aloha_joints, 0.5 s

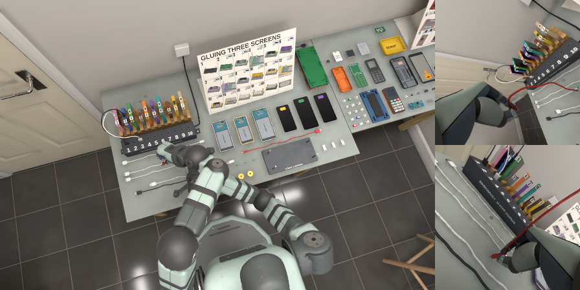R joints 39 -7 132 92 48 99 -84, 484 92 41, 7 0 -100, 100 -2 7, 0, tips 13 32 104, 14 47 104, 5 37 57, -8 35 51. L joints 156 -8 38 96 71 -34 2, 482 156 309, -19 36 -91, -88 -47 0, 0, tips 14 -32 104, 14 -46 105, 6 -38 52, -8 -36 47. Torso joints 696. Base. Camera 243 69 1253, 25 -9 -96, -28 -96 2
[2.724, -0.146, 0.656, 1.682, 1.235, -0.593, 0.030, 0.00, 0.014, -0.032, 0.104, 0.014, -0.046, 0.105, 0.006, -0.038, 0.052, -0.008, -0.036, 0.047, 0.675, -0.121, 2.310, 1.610, 0.830, 1.732, -1.463, 0.00, 0.013, 0.032, 0.104, 0.014, 0.047, 0.104, 0.005, 0.037, 0.057, -0.008, 0.035, 0.051, 0.696, 0.000, 0.000, 0.000]

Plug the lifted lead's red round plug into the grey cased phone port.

[2.724, -0.146, 0.656, 1.682, 1.235, -0.593, 0.030, 0.00, 0.018, -0.057, 0.092, 0.018, -0.024, 0.094, 0.006, -0.038, 0.052, -0.008, -0.036, 0.047, 0.757, -0.201, 2.235, 1.462, 0.825, 1.825, -1.497, 0.00, 0.013, 0.034, 0.103, 0.014, 0.045, 0.104, 0.005, 0.037, 0.057, -0.008, 0.035, 0.051, 0.696, 0.000, 0.000, 0.000]
